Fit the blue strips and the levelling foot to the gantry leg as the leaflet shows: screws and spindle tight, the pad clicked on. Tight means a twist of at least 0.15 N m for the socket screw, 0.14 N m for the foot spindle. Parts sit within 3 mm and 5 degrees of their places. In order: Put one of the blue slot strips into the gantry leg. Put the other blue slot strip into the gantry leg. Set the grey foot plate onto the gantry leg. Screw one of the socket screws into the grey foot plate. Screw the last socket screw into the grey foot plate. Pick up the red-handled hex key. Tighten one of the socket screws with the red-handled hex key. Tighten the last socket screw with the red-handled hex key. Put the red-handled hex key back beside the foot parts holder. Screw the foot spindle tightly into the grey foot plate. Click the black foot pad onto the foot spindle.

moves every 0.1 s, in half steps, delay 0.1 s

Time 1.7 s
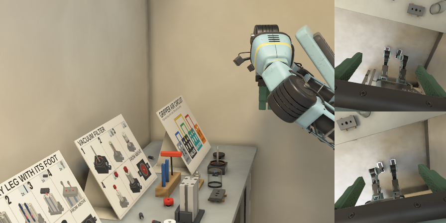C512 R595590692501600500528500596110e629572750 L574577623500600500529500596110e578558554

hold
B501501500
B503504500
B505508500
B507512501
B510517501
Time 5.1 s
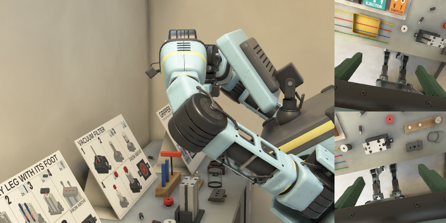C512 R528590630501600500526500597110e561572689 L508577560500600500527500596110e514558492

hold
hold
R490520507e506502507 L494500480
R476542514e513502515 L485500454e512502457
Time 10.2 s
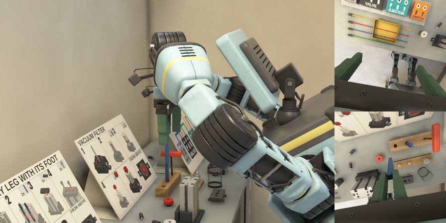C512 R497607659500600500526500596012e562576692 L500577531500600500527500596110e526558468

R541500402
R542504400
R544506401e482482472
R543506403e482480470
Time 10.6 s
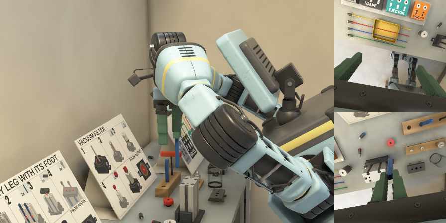C512 R507606638500600501526499596012e559573688 L499577531500600500527500596110e526559468

R541506407e480482467
R535504415e479484464
R526502437
R518502460
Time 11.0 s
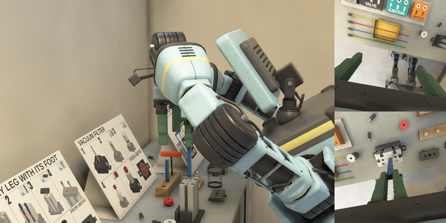C512 R515607618500600501526499596012e555569681 L499577531500600500527500596110e526558468

R509502480
hold
R500500500
hold
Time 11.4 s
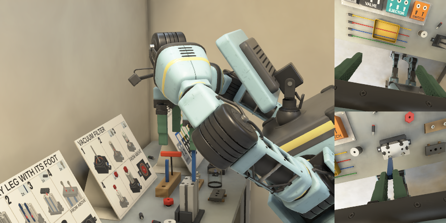C512 R518607612500600501526499596012e553568678 L499577531500600500527500596110e526559468

hold
R500506500
R497510501
R497512501
R500516500
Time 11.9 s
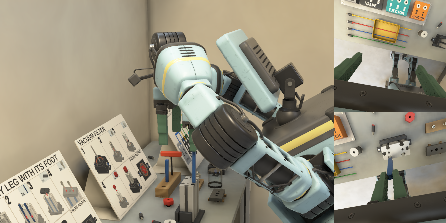C512 R518608612500600500526500596012e553569678 L499577531500600500527500596110e526559468

R500526500
R500536500
R500550500
R502560501e496522509
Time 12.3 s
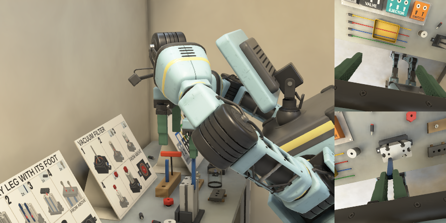C512 R518615612500600500526500596012e552571679 L499577531500600500527500596110e526559468

R503562499
R503560499
R502558501
R502552501
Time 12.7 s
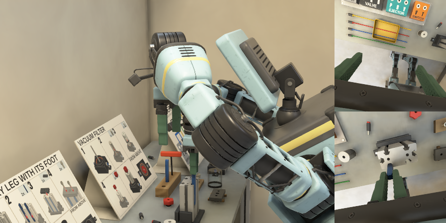C512 R518629612500600501527499596012e551577681 L499577531500600500527500596110e526558468

R503538499
R503524499
R503512499
hold
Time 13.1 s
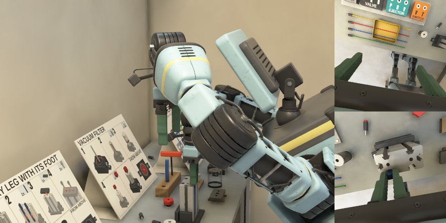C512 R518636612500600501527499596012e549582681 L499577531500600500527500596110e526559468

hold
R500500500500500500500
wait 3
R500498500500500500518
hold
hold
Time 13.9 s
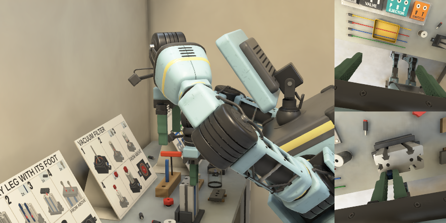C512 R518636612500600501527499596016e549582681 L499577531500600500527500596110e526559468

R500500500
hold
hold
hold
R501482503
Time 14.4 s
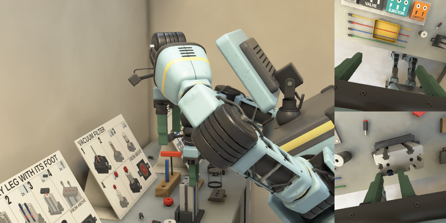C512 R518636612500600501527499596030e549582681 L499577531500600500527500596110e526559468

R498464510498500499500
R490468537
R480482565500500500504
R474492585
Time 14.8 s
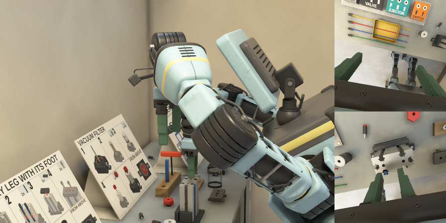C512 R516630618500600500527500596030e552581684 L500577531500600500527500596110e526558468

R471498590e540508544
R472500593
R472500593
R470500592
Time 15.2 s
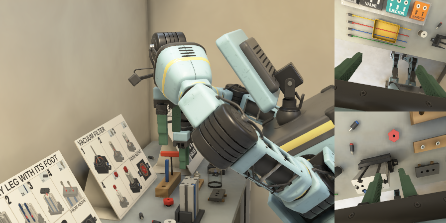C512 R510630638500600499527500596034e560583693 L500577531500600500527500596110e526558468

R470500592
R473500591
R473500591
R472500593e517500512
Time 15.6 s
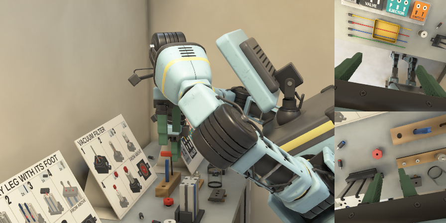C512 R504630658500600499526501596034e566587699 L499577531500600500527500596110e526558468

R470502592
R475506581
R479512567
R485518548
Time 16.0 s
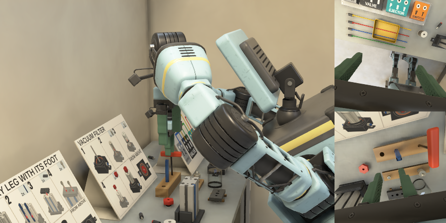C512 R498631677500600499526501596034e569588702 L499577531500600500527500596110e526558468

R490522526
R495514511
R499504502
hold
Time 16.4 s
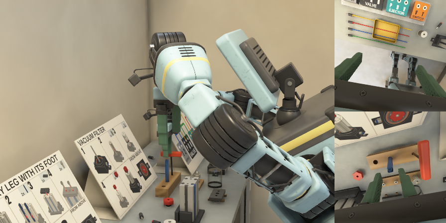C512 R496634682500600499527501596034e569590702 L499577531500600500527500596110e526558468

hold
R498516499502500501496
R498532499
R500534500
R500524500
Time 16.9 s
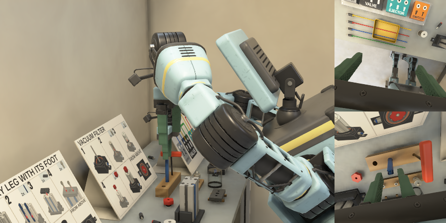C512 R496637682500600500526500596030e569591703 L500577531500600500527500596110e526558468

R500514500
hold
hold
R500500500500500500470
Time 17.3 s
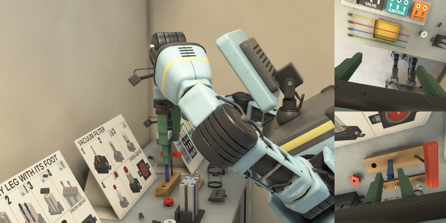C512 R496641682500600500527500596030e570593703 L499577531500600500527500596110e526558468

hold
hold
hold
hold
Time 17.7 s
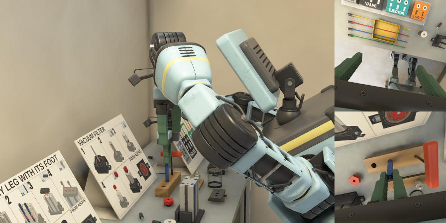C512 R496641682500600500527500596012e570593703 L499577531500600500527500596110e526558468

hold
R500480500
R500456500
R500434500
R501418498e494462489
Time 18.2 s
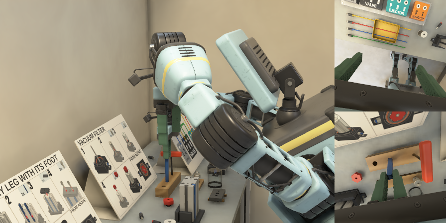C512 R496635682500600500527500596012e569591703 L499577531500600500527500596110e526558468

R501408492e492452483
R505408483501502498500
R515418465
R522428446500500500500
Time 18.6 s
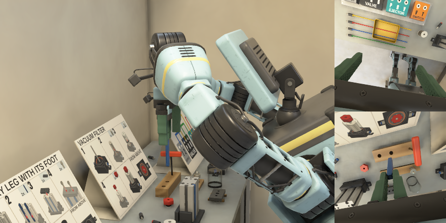C512 R497615679500600500527500596012e568582699 L499577531500600500527500596110e526559468

R529450430
R534472419
R536490413
R538500410498500499500e495488491
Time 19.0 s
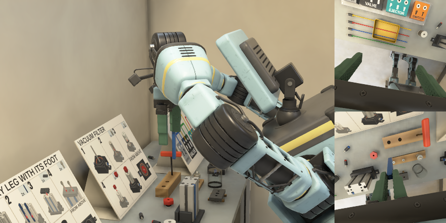C512 R503606666500600501527499596012e568576697 L500577531500600500527500596110e526559468

R536504409e492486488
R536504409e488486484
R538506410e483486479
R538506410e480484476
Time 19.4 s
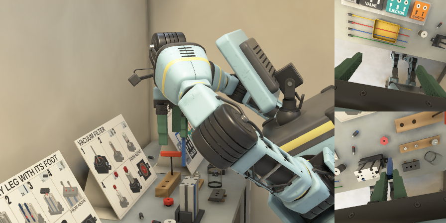C512 R512606643500600501527499596012e566573694 L499577531500600500527500596110e526559468

R534504419e482484477
R529504430
R522502446498500499500
R514502464
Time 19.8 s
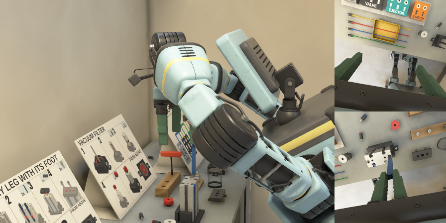C512 R519607626500600501527499596012e561570688 L500577531500600500527500596110e526558468

R507502484
hold
hold
R500504500499500502500
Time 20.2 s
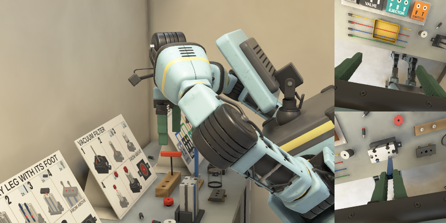C512 R521607623500600500527500596012e560569686 L499577531500600500527500596110e526558468

R503510499501500503500
R503514497501500503500
R503516499
R500524500
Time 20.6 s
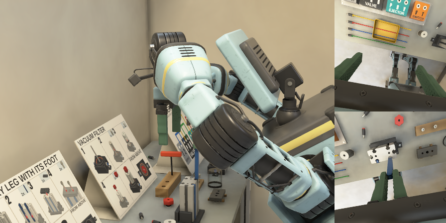C512 R521610623498600500527500596012e560570687 L500577531500600500527500596110e526558468

R499536502
R500550500e497518507
R497560501e497520507
R499562502
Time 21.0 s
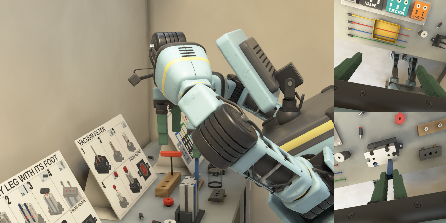C512 R521619623499600501527500596012e559573688 L499577531500600500527500596110e526558468

R499562502
R498556499
R500550500
R500536500
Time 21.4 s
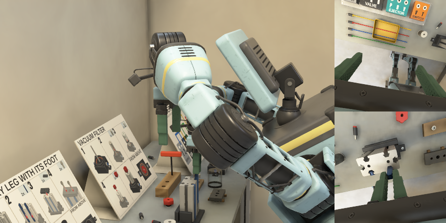C512 R521632623499600501527500596012e558580690 L499577531500600500527500596110e526559468

R500522500
R500510500
hold
hold
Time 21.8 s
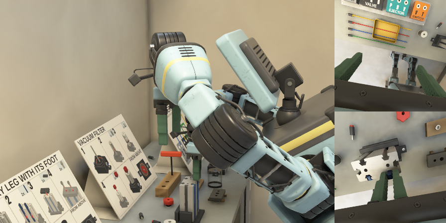C512 R521636623498600501527500596012e557583690 L499577531500600500527500596110e526559468

R500500500500500500518
hold
hold
hold
hold
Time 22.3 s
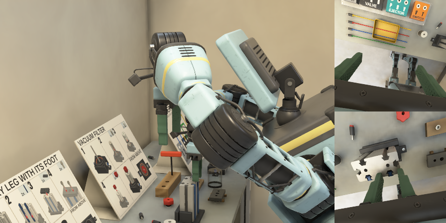C512 R521636623498600501527500596030e557583690 L499577531500600500527500596110e526559468

hold
R502482505499500497500
R509466515
R523474541e538486528
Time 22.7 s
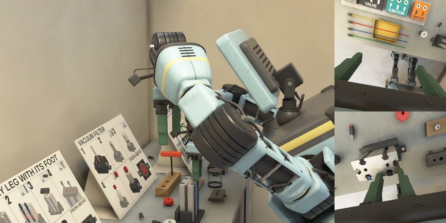C512 R521635623499600500527500596030e557582691 L499577531500600500527500596110e526559468

R537492565501500498540
R544508579498500499540
R545522581498500499540
R541538575500500500540
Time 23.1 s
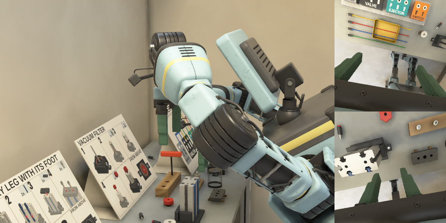C512 R528632636500600499527501596049e569583701 L500577531500600500527500596110e526558468

R537554569503500499540
R532566560503500499533e562534532
R529574552
R526570544500498500500
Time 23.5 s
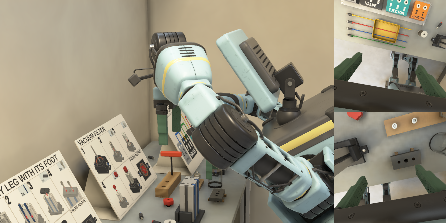C512 R536644651500600500527500596106e585591710 L499577531500600500527500596110e526559468

R522562538
R516546529
R509530519
R505516509
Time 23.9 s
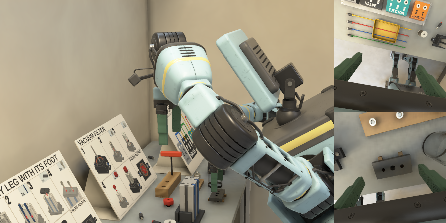C512 R541657660500600500527500596110e595599714 L500577531500600500527500596110e526559468

hold
hold
hold
R499512497
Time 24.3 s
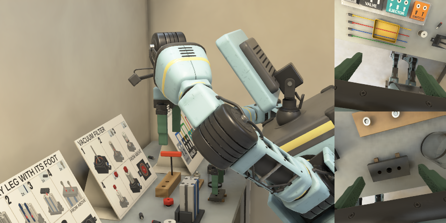C512 R542659661500600500527500596110e597600715 L499577531500600500527500596110e526559468

R497524497500502500500
R497526497
R498522499
R500520500
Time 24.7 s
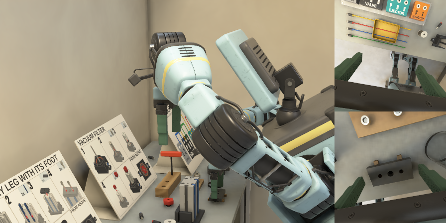C512 R541664660500600500527500596110e595601714 L499577531500600500527500596110e526559468

R500516500
R500508500
R500502500
hold
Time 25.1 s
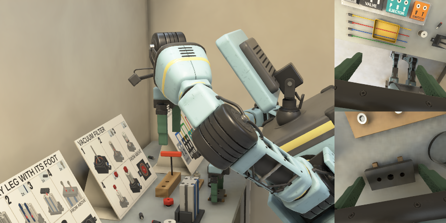C512 R541666661500600500527500596110e595602714 L499577531500600500527500596110e526559468

R500500500500500500460
R500500500500500500460
R500500500500500500460
R500500500500500500460
R500500500500500500490
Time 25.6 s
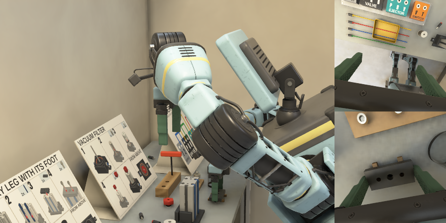C512 R541666661500600500527500596090e595602714 L499577531500600500527500596110e526559468

R500500500500500500490
R500500500500500500490
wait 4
R500480500e502484501
R500456500
R500432500
R501416498
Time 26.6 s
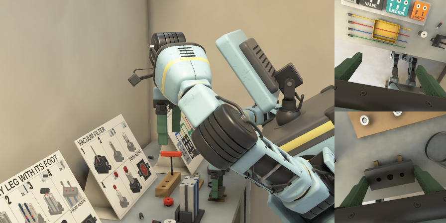C512 R541662661500600500527500596090e596600714 L499577531500600500527500596110e526559468

R498408495
R491406490
R482408477e467454485
R475416463
